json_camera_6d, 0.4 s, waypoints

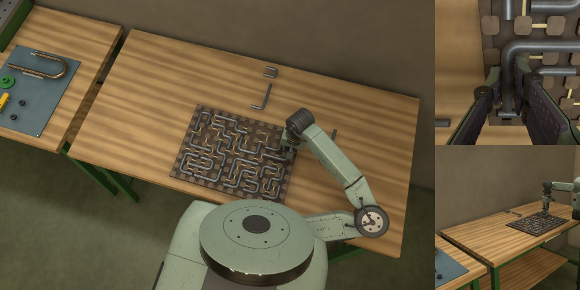R 271 23 1379, 4 39 92, -95 -27 15, 13. Base. Camera 1332, -3 -39 -92
{"arm": {"position": [0.271, 0.023, 1.379], "rotation": [-0.306, 0.879, -0.366, -0.951, -0.268, 0.152], "gripper": 0.013}, "base": [0.000, 0.000, 0.000]}

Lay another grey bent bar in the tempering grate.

{"arm": {"position": [0.272, 0.026, 1.386], "rotation": [-0.306, 0.879, -0.366, -0.951, -0.269, 0.150], "gripper": 0.000}, "base": [0.000, 0.000, 0.000]}
